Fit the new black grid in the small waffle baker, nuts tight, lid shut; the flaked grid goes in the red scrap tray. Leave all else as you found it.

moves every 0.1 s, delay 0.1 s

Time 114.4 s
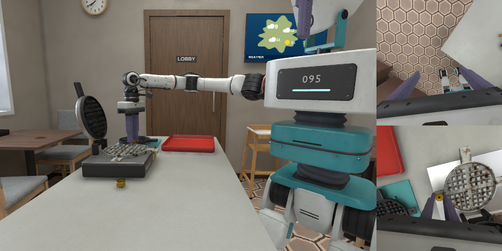C509 R439555475499600500476500403026e505490512 L553481320500600500434500575128e620447319

R502500500500457499500
R502500501500458499500
R502500501500458500500
R502500501501458500500
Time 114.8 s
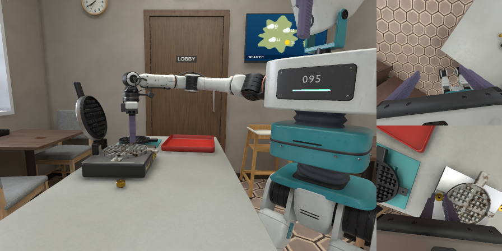C509 R439555475499600500539500408026e505489512 L553481320500600500434500575128e620447319

R501500501501458499500
R501500501501458499500
R501500502501458500500
R501500502500457500500
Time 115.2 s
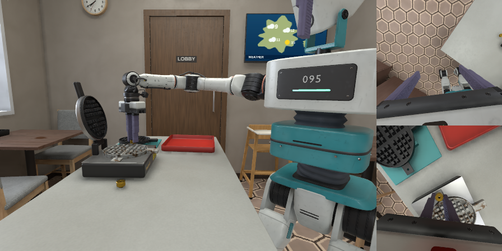C509 R439555475499600500586500449026e505490512 L554481320500600500434500575128e620447319

R501500502500457500500
R501500502501458500500
R501500502501460500500e500497499
R500500502501468500500
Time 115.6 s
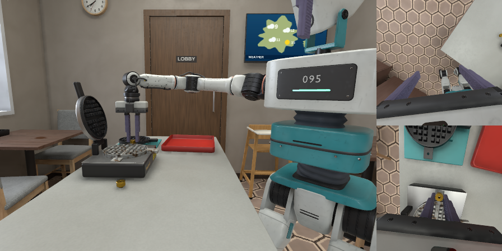C509 R439555475500600499599501511026e505490512 L554481320500600500434500575128e620447319

R500500502501475500500
R500499502501472500500
R500499502500464500500
R500500502500460500500
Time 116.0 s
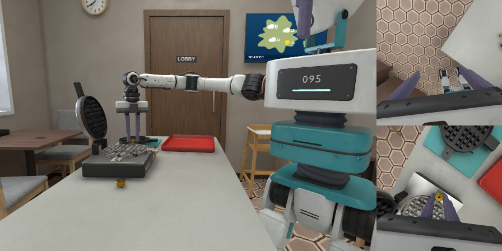C509 R439555475500600499584501554026e505490512 L553481320500600500434500575128e620447319

R500500503501460501500
R500500502501460501500
R500500502500459500500
R500500502500459500500
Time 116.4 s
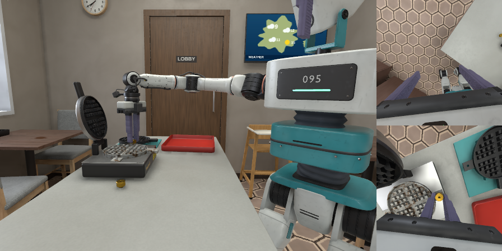C509 R439555475500600499537501593026e505490512 L554481320500600500434500575128e620447319

R500500501500459500500
R499500501500459500500e501497499
R499500501500462501500
R499500501500477501500
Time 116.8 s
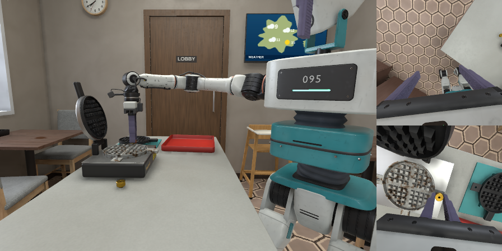C509 R439555475501600499477501597026e505489512 L554481320500600500434500575128e620448320

R499500501500492500500
hold
hold
R499500501500501500515
R499500501500501500512
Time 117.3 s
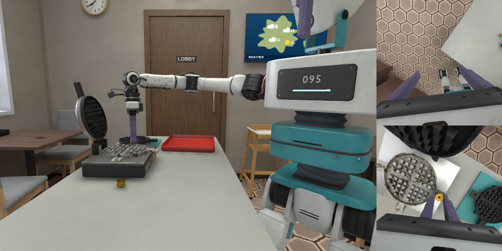C509 R439555475501600499470501595026e505489512 L554481320500600500434500575128e620447320

hold
hold
R500500499500504500500
R500500499500521500500
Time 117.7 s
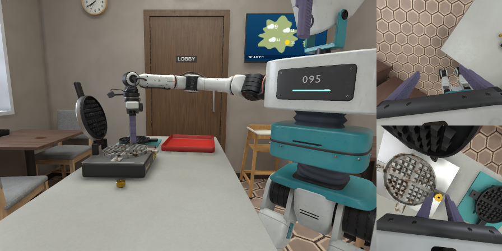C509 R439555475501600499473501596038e505489512 L554481320500600500434500575128e620447320

R500500500500539500500
R501500500500548500500
R501500500500550500500
R500500500500550500500
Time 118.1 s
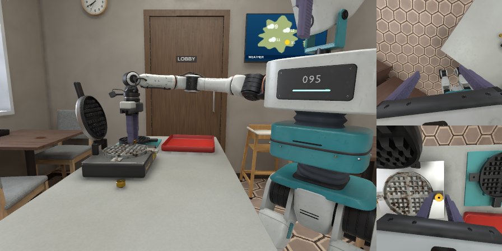C509 R439555475500600499538501593038e505490512 L554481320500600500434500575128e620447320

R500500500500549500500
R500500500500549500500e500497499
R501500500500550500500
R500499499500550500500
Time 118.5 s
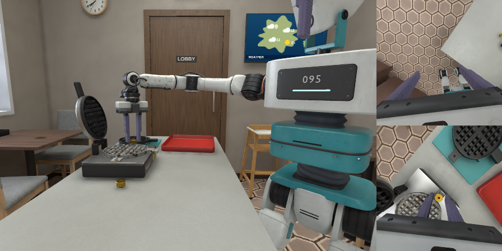C509 R439555475500600500591501541038e505489512 L554481320500600500434500575128e620447320

R500501500500549500500
R500500500500549500500
R500500500500549500500
R500500500500550500500
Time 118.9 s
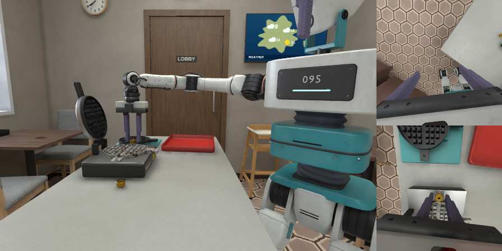C509 R439555475500600500595500468038e505490512 L554481320500600500434500575128e620447320

R500500500500550500500e500497499
R500500500500549500500
R500499500500549501500
R500500500500550500500
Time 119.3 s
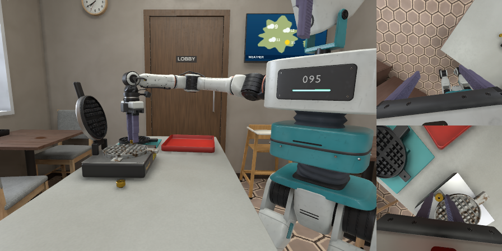C509 R439555475499600500547501412038e505489512 L554481320500600500434500575128e620447320

R500500500500550500500
R500500500500549500500
R500500500500549500500
R500500501500550500500
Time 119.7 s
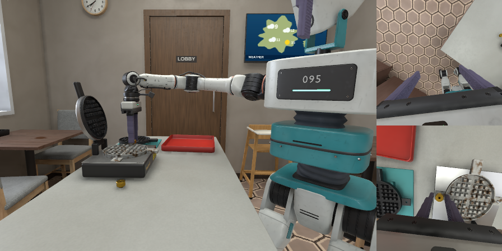C509 R439555475500600500474500403038e505490512 L554481320500600500434500575128e620447320

R500500501500550500500e501497500
R500500500500549500500
R500499499500549500500
R500500500500550500500
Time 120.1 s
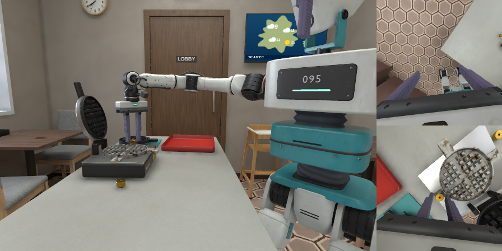C509 R439555475500600500415500447038e505489512 L554481320500600500434500575128e620447319

R500500500500550500500
R500500500500549500500
R499500500500549500500
R500500501500549500500
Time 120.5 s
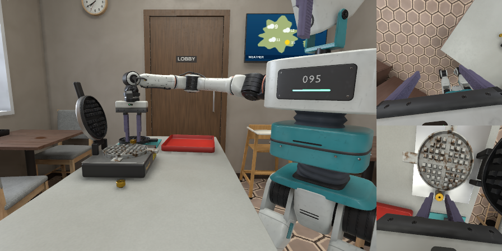C509 R439555475500600500402500520038e505490512 L554481320500600500434500575128e620447319

R500500501500546499500e501496499
R500500500500529499500
R499499499500510500500
hold
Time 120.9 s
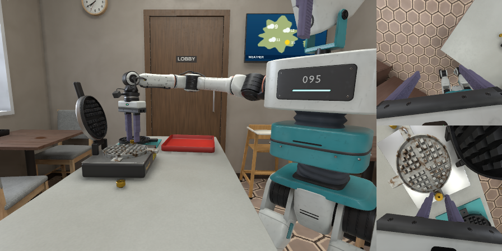C509 R439555475501600500420501560038e505489511 L554481320500600500434500575128e620447320

hold
R501500500
R501500500500500500462
R500500500
hold
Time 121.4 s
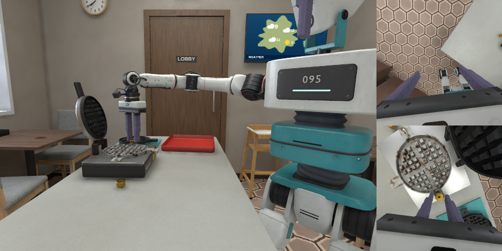C509 R439555475501600500420501560029e505489512 L554481320500600500434500575128e620447320

hold
R500500500500497500500
R500500500500483500500
R500500500500467500500
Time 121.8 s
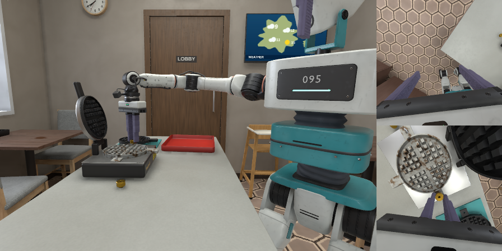C509 R439555475501600500414501551025e505489512 L554481320500600500434500575128e620447320

R500500500500460500500
R500500500500459500500
R501500500500459500500
R501501500500459500500
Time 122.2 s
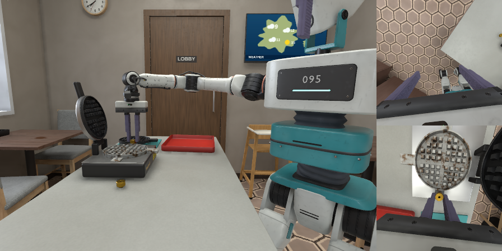C509 R439555475500600500400500492025e505489511 L553481320500600500434500575128e620447320

R501501500500460500500
R501501500500461500500
R501500500500468500500
R502500500500475500500
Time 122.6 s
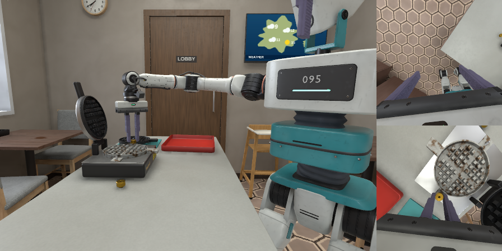C509 R439555475500600501420501440025e505490511 L553481320500600500434500575128e620447320

R502500500500471500500
R502500500500463500500e502497501
R502500500500459499500
R502500500500458499500
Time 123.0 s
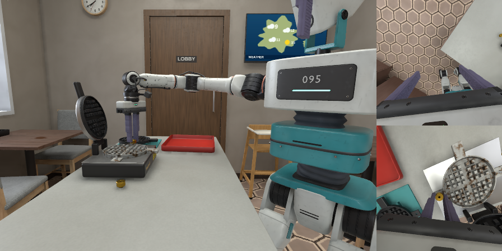C509 R439555475499600501461501408025e505489511 L553481320500600500434500575128e620448320

R502500501500458499500
R503500501500458499500
R503500501500458499500
R502501501500457499500
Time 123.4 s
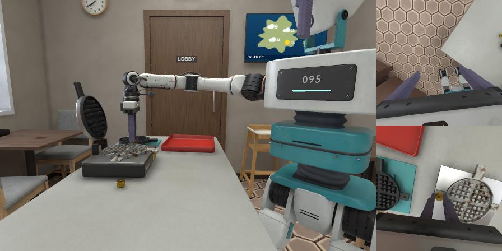C509 R439555475499600500523500403025e505489512 L553481320500600500434500575128e620447320

R502501501500457499500
R502501502501458499500
R502501502501458500500
R502501502500458500500
